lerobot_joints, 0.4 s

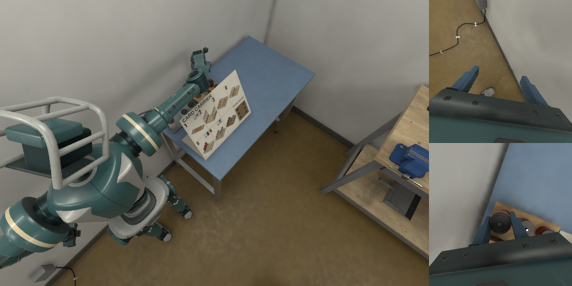R joints 61 93 -92 55 -77 46 20, 291 -798 950, 19 -29 -94, -84 -54 -1, 39. L joints 41 58 -122 97 1 -48 -26, 225 383 667, 26 22 -94, 76 -65 5, 90. Torso joints 489. Base. Camera -418 -126 1975, 29 -31 -90, -75 -66 -2
{"right_j1.pos": 61.2, "right_j2.pos": 92.5, "right_j3.pos": -91.8, "right_j4.pos": 55.2, "right_j5.pos": -77.4, "right_j6.pos": 46.4, "right_j7.pos": 19.7, "right_grip.pos": 36, "left_j1.pos": 41.0, "left_j2.pos": 58.5, "left_j3.pos": -122.4, "left_j4.pos": 97.3, "left_j5.pos": 1.4, "left_j6.pos": -47.9, "left_j7.pos": -26.4, "left_grip.pos": 82, "t1.pos": 489.0, "forward.pos": 0.0, "left.pos": 0.0, "turn_left.pos": 0.0}

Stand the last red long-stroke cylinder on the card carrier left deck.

{"right_j1.pos": 60.9, "right_j2.pos": 92.4, "right_j3.pos": -92.2, "right_j4.pos": 55.1, "right_j5.pos": -77.0, "right_j6.pos": 45.9, "right_j7.pos": 19.6, "right_grip.pos": 30, "left_j1.pos": 40.9, "left_j2.pos": 58.5, "left_j3.pos": -122.4, "left_j4.pos": 97.3, "left_j5.pos": 1.3, "left_j6.pos": -47.9, "left_j7.pos": -26.4, "left_grip.pos": 82, "t1.pos": 489.0, "forward.pos": -0.2, "left.pos": 0.0, "turn_left.pos": 0.0}
